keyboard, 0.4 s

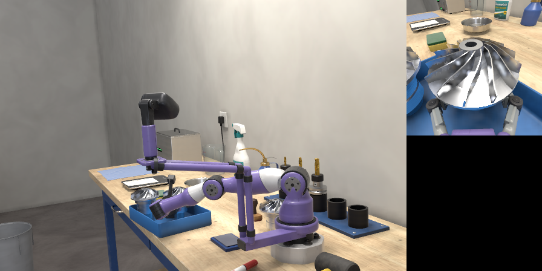R -122 473 1630, 17 26 95, 98 0 -17, 63. Camera 525, -1 14 99, 100 7 0

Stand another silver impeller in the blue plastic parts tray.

> z19
